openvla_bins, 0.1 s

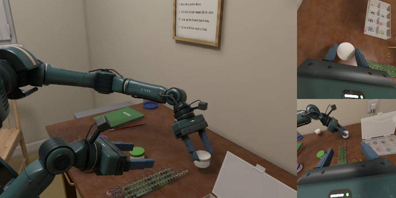R -26 143 647, 78 13 61, 56 27 -78, 85. L 175 177 822, 38 89 -27, -84 21 -51, 54. Camera 525, -2 -94 -35

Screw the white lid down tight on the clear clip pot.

128 128 128 128 128 128 197 129 133 130 128 130 129 103
